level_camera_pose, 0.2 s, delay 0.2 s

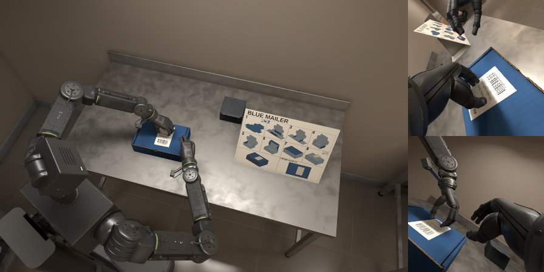R -104 1281 701, -23 65 72, 1 -74 67, 24, tips 13 21 104, 20 58 105, 5 57 105, -8 34 55, -18 33 50. L -199 1344 794, -2 100 0, -97 -2 22, 35, tips 12 -16 104, 18 -63 105, 4 -63 105, -10 -64 102, -23 -66 92. Base. Camera 1444, 0 87 50, 100 0 0
R474820425477565572501426567024t500500500i500500500m500500500r500500500l500500500 L450836448498600500403498522035t500500500i500500500m500500500r500500500l500500500 B500500500

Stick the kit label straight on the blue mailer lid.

R483820422469558576503421562024l500500499 L450839446498600500403498522035i501500500
